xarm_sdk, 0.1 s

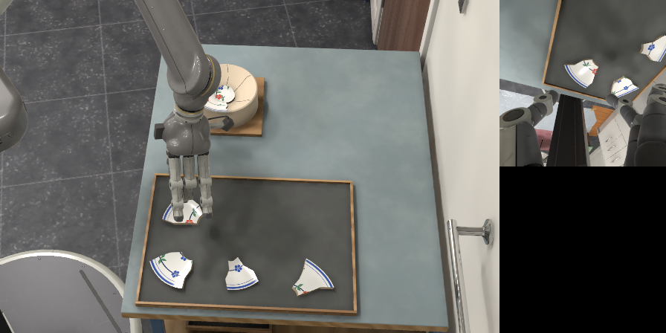R 403 -198 927, -22 -4 -97, -29 -95 10, 87, tips 0 -57 176, 30 120 161, 0 54 178, -30 119 162. Base. Camera -72 -1169 2359, 34 50 -79, 83 -56 0
arm.set_servo_cartesian([402.8, -198.1, 926.7, 173.9, 11.5, -18.1])
arm.set_gripper_position(486)
arm.move_thumb(0.0, -56.7, 175.9)
arm.move_index(30.3, 120.4, 160.8)
arm.move_middle(0.0, 53.8, 177.9)
arm.move_ring(-30.3, 118.7, 162.2)
base.move(0.0, 0.0, 0.0)

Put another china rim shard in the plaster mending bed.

arm.set_servo_cartesian([363.5, -245.4, 915.8, 174.3, 7.2, -14.6])
arm.set_gripper_position(485)
arm.move_thumb(0.0, -56.2, 175.7)
arm.move_index(30.3, 123.9, 157.3)
arm.move_middle(0.0, 54.2, 177.9)
arm.move_ring(-30.3, 122.4, 158.6)
base.move(0.1, 0.0, 0.0)
